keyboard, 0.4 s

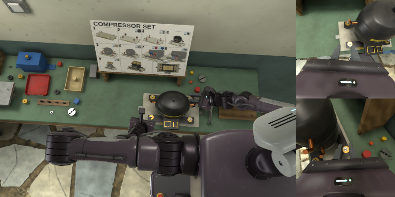R 225 1279 435, -69 67 28, 37 -1 93, 21. L -14 1210 308, 13 82 56, 97 0 -23, 32. Base. Camera 1339, 0 95 32, 100 0 0

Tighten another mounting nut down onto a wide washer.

R> d1 w1 q13
